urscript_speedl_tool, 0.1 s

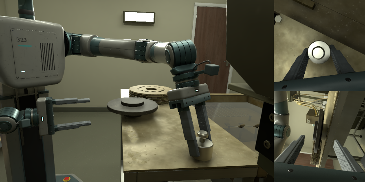R -188 235 653, 92 0 38, 0 100 0, 81. L 179 248 433, 23 94 -26, -76 0 -65, 57. Camera 272, 1 22 98, 100 -2 0

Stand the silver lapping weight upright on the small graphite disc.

speedl(in_tool([0.000, 0.000, 0.000, 0.00, 0.00, 0.00]), a=5) # right
rq_move(94) # right
speedl(in_tool([0.011, 0.002, -0.037, 0.00, 0.00, 0.00]), a=5) # left
rq_move(161) # left
